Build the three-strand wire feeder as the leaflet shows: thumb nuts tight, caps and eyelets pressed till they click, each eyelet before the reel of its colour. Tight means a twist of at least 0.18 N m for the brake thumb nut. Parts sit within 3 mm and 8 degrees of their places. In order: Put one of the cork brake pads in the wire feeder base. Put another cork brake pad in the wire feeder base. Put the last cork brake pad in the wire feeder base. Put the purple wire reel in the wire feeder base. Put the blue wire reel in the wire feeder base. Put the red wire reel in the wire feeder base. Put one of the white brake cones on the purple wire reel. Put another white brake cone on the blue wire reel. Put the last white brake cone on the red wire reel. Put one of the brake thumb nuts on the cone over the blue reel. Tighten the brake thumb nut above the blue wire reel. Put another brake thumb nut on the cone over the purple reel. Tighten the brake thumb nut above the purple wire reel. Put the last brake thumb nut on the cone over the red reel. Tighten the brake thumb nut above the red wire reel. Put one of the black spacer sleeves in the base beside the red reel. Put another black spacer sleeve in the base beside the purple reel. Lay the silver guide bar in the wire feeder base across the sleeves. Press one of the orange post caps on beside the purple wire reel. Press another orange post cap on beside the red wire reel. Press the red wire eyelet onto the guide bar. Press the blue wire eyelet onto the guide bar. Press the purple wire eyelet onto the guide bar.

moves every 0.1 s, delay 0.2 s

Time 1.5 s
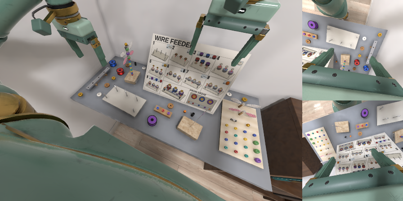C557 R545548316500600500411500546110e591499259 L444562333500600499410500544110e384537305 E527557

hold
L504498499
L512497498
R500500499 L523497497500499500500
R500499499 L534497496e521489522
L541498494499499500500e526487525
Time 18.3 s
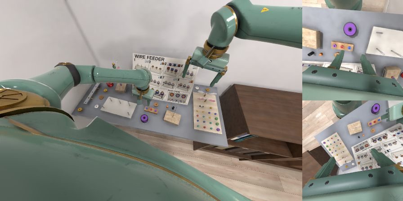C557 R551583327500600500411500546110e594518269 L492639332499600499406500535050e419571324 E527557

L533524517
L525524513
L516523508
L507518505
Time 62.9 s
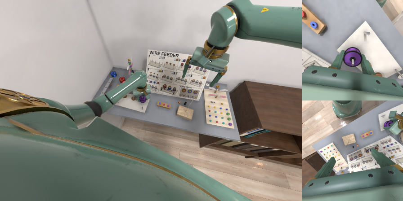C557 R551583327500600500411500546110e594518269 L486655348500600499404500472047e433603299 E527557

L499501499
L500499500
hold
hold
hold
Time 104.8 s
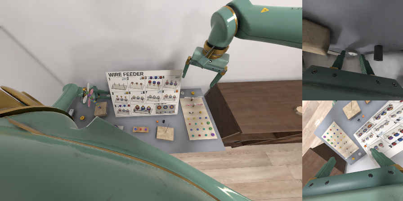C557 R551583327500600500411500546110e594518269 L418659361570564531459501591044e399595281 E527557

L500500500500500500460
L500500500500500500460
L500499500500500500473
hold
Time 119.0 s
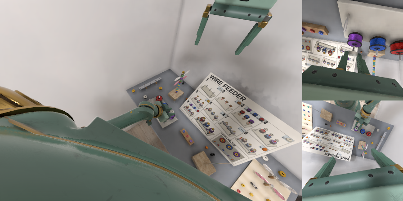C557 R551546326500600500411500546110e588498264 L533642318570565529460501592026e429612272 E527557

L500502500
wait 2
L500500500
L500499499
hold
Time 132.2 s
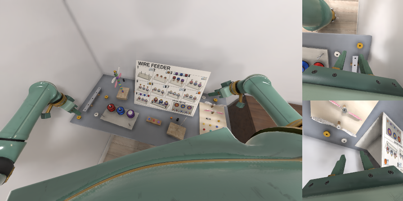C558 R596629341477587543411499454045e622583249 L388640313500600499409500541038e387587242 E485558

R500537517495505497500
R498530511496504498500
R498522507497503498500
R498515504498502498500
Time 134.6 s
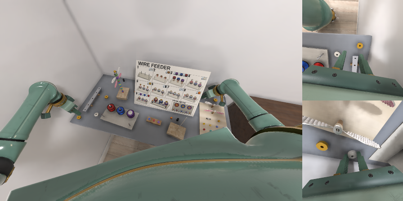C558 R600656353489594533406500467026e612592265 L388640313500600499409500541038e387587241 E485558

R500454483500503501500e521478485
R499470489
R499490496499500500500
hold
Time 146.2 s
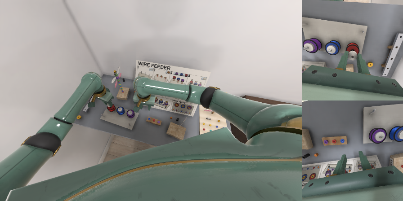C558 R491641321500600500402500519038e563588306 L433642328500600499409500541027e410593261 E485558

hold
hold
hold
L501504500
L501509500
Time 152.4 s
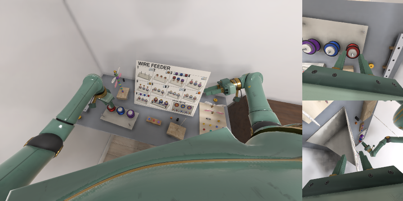C558 R580622337410543498478450416040e606595270 L433645328500600499409500541038e411594260 E485558

R486506499
R490504499e491507499
R495502499
hold
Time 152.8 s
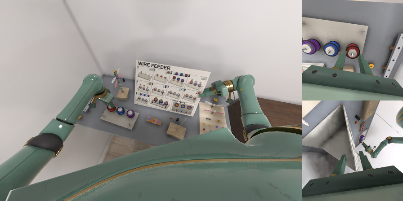C558 R572626336410543497478450416040e602598269 L433645328500600499409500541038e411594260 E485558

hold
R500499500500500500460
hold
hold
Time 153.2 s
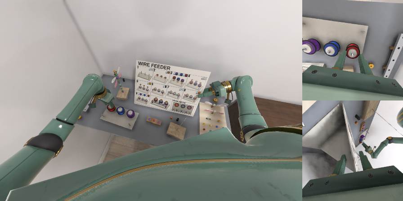C558 R571626336410543498478450416040e600600269 L433645328500600499409500541038e411594260 E485558

hold
R501500499
R506500498
R512500497
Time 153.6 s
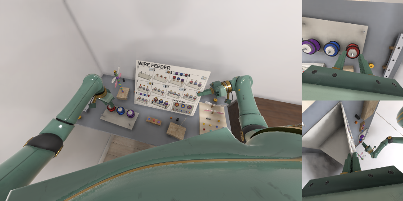C558 R571626336410543497478449416003e600599269 L433645328500600499409500541038e411594260 E485558

R514499496
R514499496
R512499497500500499500
R510499497500500499537
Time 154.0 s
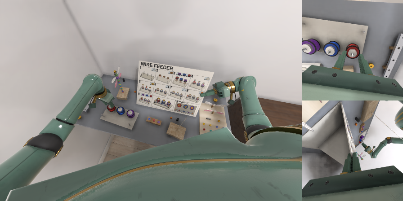C558 R576626335410543497479449416003e603598268 L433645328500600499409500541038e411594260 E485558

R506500498
hold
R500500500
hold
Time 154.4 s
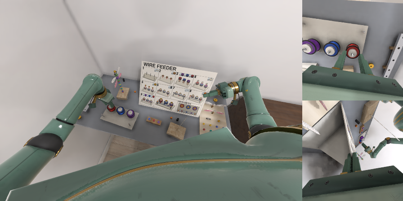C558 R579626334410543497478449417003e605596268 L433645328500600499409500541038e411594260 E485558

hold
hold
hold
R510494500 L494495497
R520489500 L486492494
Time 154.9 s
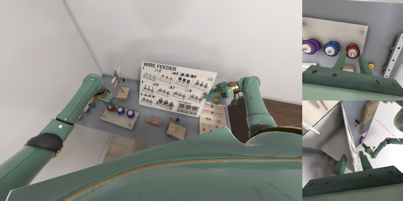C558 R579626334410543497478450416040e605596268 L433645328500600499409500541038e411594260 E485558

R525487500 L472493490
R525488501 L461496486
R523491503500502497500e508490504 L453498485
R519497504500506495505 L451499485
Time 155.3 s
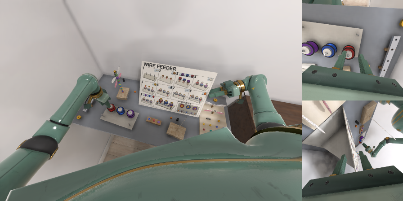C558 R586622334410543497478450417040e610592269 L427642326500600500409500541038e406593257 E485558

R516506505499510492500 L449499484
R516514506498513489497 L450498483
R516518508499514487500 L456498485
R516520509499513486500 L465499488
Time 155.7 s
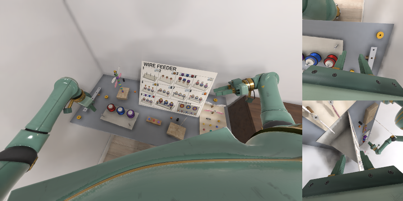C558 R595621336413550504468451419045e612590269 L406642319500600499409500541038e395591248 E485558

R517521508498513486500 L476499491
R518521508498513486500 L485498495
R519522507499513486500 L493499498
R519522508499513486500e487511498
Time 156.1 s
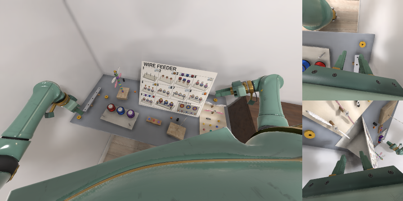C558 R602630340427566519443458429042e609594266 L390641314500600499409500541038e389588242 E485558

R520521507498513485500e487510499
R520521507498512485500
R518521507498511484500
R515522507498511484500
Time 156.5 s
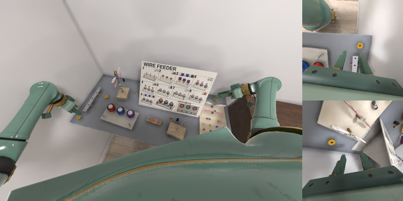C558 R611639343447580529423470443042e604598265 L388641314500600499409500541038e388587242 E485558

R512523508498511484500
R509523508497510485500
R505518506498508487500
R501513504499506490500
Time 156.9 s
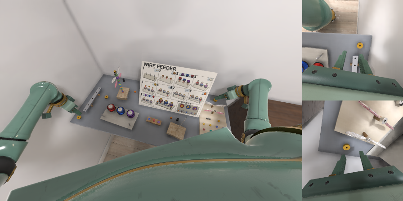C558 R618649346472590533410487458042e600601265 L388641314500600499409500541038e388587242 E485558

R499506502499504494500
R499502501
R500500500500500500500
hold
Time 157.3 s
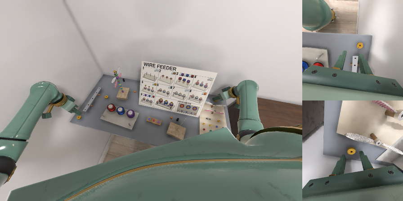C558 R619655348488594532406500467042e597603265 L388641314500600499409500541038e388587242 E485558

hold
R501504499
R502509499
R501510499
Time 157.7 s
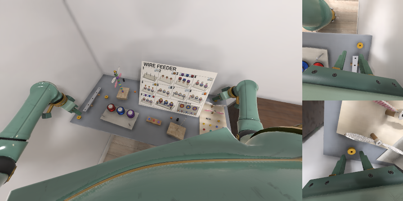C558 R619655348489594532406500467042e596603265 L388641314500600499409500541038e388587242 E485558

R500507499
R500504499
R500502500
hold
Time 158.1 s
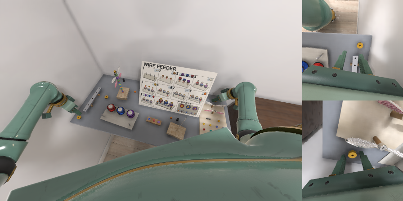C558 R619659348488594532406500467042e596603265 L388641314500600499409500541038e388587242 E485558

hold
R500499499500500500460
R500499499500500500460
R500500500500500500460
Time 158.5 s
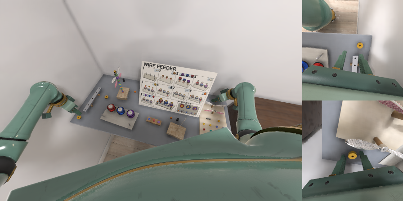C558 R619660348488594532406500467042e596603265 L388641314500600499409500541038e388587242 E485558

hold
R500499500
R501492498
R501482496500501500500
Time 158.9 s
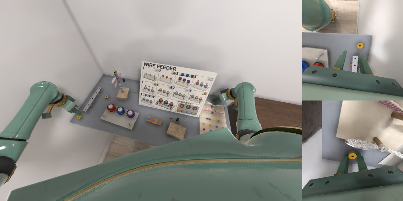C558 R619660348488594532406500467024e596603265 L388641314500600499409500541038e388587242 E485558

R502470490500502500500e503501490
R502460485500503500500e505501486
R500453483500503500500e508498485
R498453484500503501500e510496488
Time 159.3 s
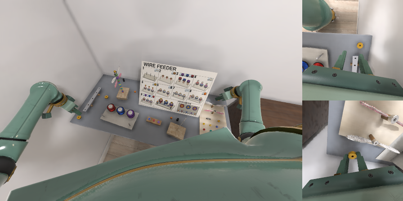C558 R620650345490594533405500469024e597603262 L388641314500600499409500541038e388587242 E485558

R498470489
R499490496
hold
hold
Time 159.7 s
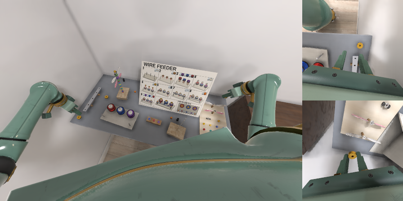C558 R619634340490594533404500472024e600603257 L388641314500600499409500541038e388587242 E485558

R492480493500502500500
R482462486500504500500
R471460484500505500500
R462467485499504500500e510494490
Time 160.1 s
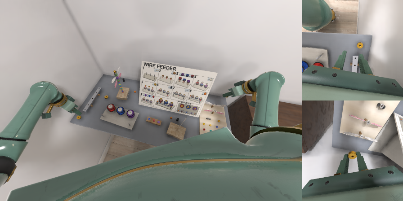C558 R617629338491594534403500474024e601602256 L388641314500600499409500541038e388587242 E485558

R454478487499504501500e506496493
R450487490499504501500e503498496
R447495492500503501500e499500500
R446499493500503501500e496502505
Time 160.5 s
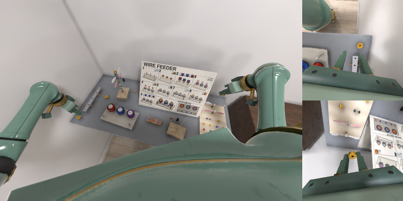C558 R600617332494594534402501481024e605600251 L388641314500600499409500541038e388587242 E485558

R446501494500503501500e494504510
R445500495500503501500e493504515
R445500494500503501500e491503520
R445499493500503501500e490501525
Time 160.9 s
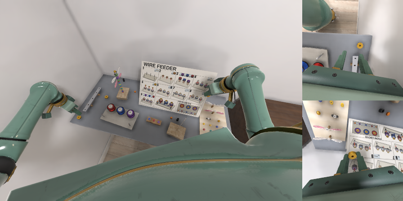C558 R577616329496594534401501486024e604601253 L388641314500600499409500541038e388587242 E485558

R445498493500502501500e496496532
R445497493500502501500e498491540
R445499493500503501500e494488546
R445500493500503501500e487486549
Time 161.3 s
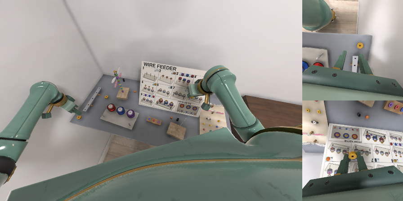C558 R553616327498594535400501491024e601601264 L388641314500600499409500541038e388587242 E485558

R445500493499503501500e479486550
R444500493499503501500e471485550
R444499493500503501500e465482550
R445497494500503501500e460478547
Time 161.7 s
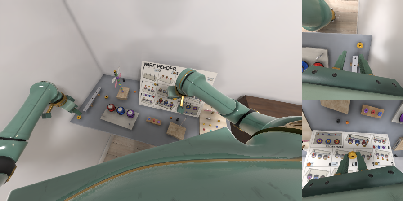C558 R529616324499594535400501496024e595596284 L388641314500600499409500541038e388587242 E485558

R445498494499503501500e455476542
R444499494499503501500e451474537
R444499493500503501500e448473532
R446498492500503501500e447477522
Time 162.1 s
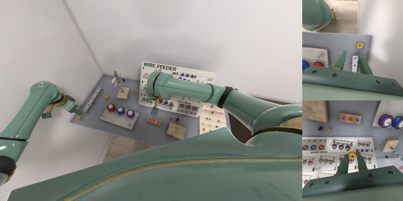C558 R509616322501594535400501500024e578587305 L388641314500600499409500541038e388587242 E485558

R446498492500503501500
R445499493500503501500
R445502494500503501500
R446505495500503501500e448503484
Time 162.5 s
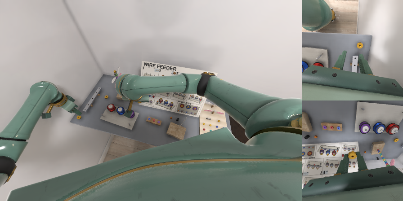C558 R482616319503594534400501506024e554577314 L388641314500600499409500541038e388587242 E485558

R449512498500503501500
R453520500501504501500
R463529505501504502500
R473536509501503502500
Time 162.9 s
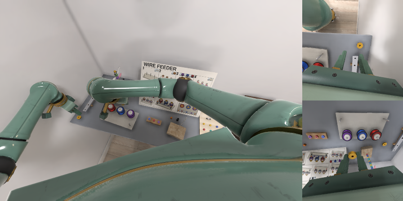C558 R460620319505594533401502512024e532577309 L388641314500600499409500541038e388587242 E485558

R485537511501503502500
R493532510501502501500
R498523507500501501500
R500515505
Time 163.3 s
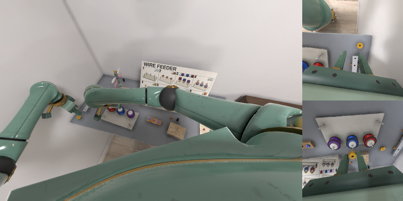C558 R450635323507594534402501518024e520579300 L388641314500600499409500541038e388587242 E485558

R500508503
hold
hold
hold
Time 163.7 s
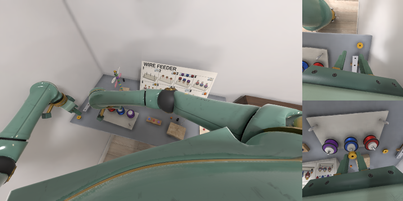C558 R450641325506594534402500518024e518580298 L388641314500600499409500541038e388587242 E485558

R501499498
R501500497
R501501497
R501502498
R501502499
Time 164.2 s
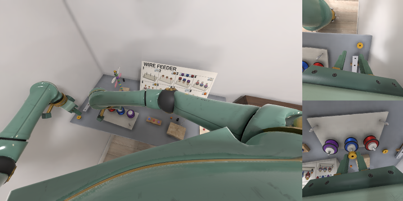C558 R450641324506594534402500518024e519581298 L388641314500600499409500541038e388587242 E485558

R501502499
hold
hold
R500503500
